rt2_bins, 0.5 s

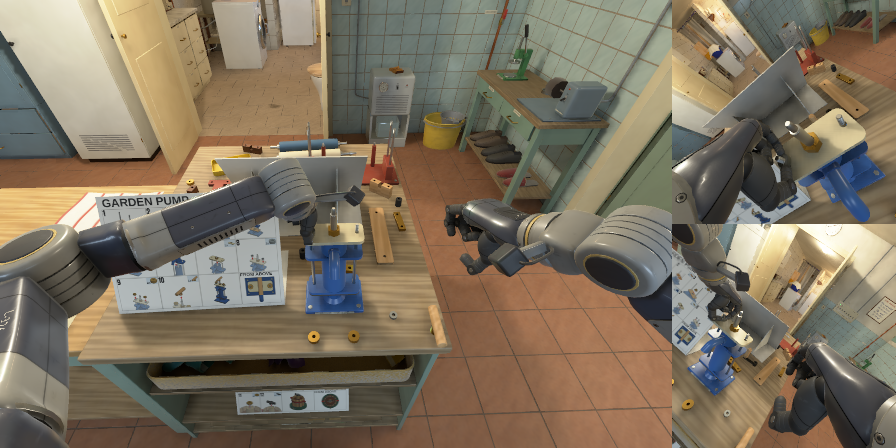R 469 -200 331, 25 18 -95, 91 27 30, 20, tips 17 22 106, 17 71 108, 6 43 74, -10 40 66, -21 39 60. L 592 57 241, 0 -1 -100, -100 -3 0, 6, tips 18 -31 106, 18 -62 108, 6 -44 65, -9 -40 58, -21 -40 53. Base. Head 0 43. Camera 116 -1 715, 73 0 -68, 0 -100 0

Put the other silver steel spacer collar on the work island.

0 128 128 128 128 128 128 201 128 128 128 128 128 128 128 128 128 128 128 128 128 128 128 120 133 156 128 128 137 255 128 128 128 128 128 128 128 127 127 127 127 127 127 127 127 128 128 128 128 128
